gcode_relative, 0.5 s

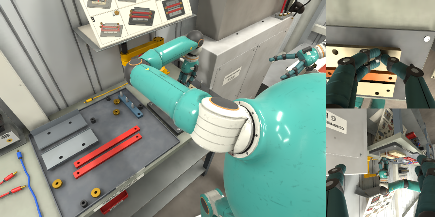R 398 -284 152, 26 79 -56, -95 31 0, 126, tips 0 -75 146, 12 74 147, -12 74 147. L 511 110 57, -1 6 -100, 37 -93 -6, 0, tips 0 8 145, 12 -9 146, -12 -8 146. Base. Camera -146 431 683, 64 -20 -74, -29 -96 0

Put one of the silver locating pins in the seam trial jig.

T2 G91 G1 X0.0 Y0.1 Z-0.5 A0.0 B0.0 C0.0 S16.0
T2 M100 (thumb) 0.0 15.2 1.7
T2 M100 (index) 0.0 -12.2 1.6
T2 M100 (middle) 0.0 -12.1 0.6
